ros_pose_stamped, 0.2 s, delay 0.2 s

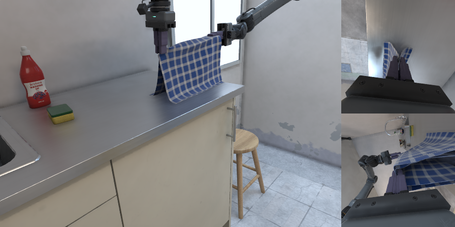R 271 -55 1107, 53 85 -1, 0 -1 -100, 3. L 425 199 1095, 6 -3 -100, 85 -52 7, 8. Base. Camera 197 1016 1203, 23 -90 -38, -97 -22 -7
right_pose: {position: {x: 0.2705, y: -0.0546, z: 1.1069}, orientation: {x: -0.683, y: 0.194, z: -0.195, w: 0.677}}
right_gripper: {position: 0.0027}
left_pose: {position: {x: 0.4251, y: 0.1994, z: 1.0948}, orientation: {x: 0.872, y: 0.489, z: 0.019, w: 0.029}}
left_gripper: {position: 0.0083}
base: {forward: 0.0000, left: 0.0000, turn_left: 0.000}

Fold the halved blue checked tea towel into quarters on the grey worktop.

right_pose: {position: {x: 0.2117, y: -0.0068, z: 1.1373}, orientation: {x: -0.682, y: 0.194, z: -0.195, w: 0.678}}
right_gripper: {position: 0.0000}
left_pose: {position: {x: 0.3658, y: 0.2474, z: 1.1248}, orientation: {x: 0.873, y: 0.486, z: 0.027, w: 0.042}}
left_gripper: {position: 0.0059}
base: {forward: 0.0003, left: 0.0001, turn_left: 0.000}
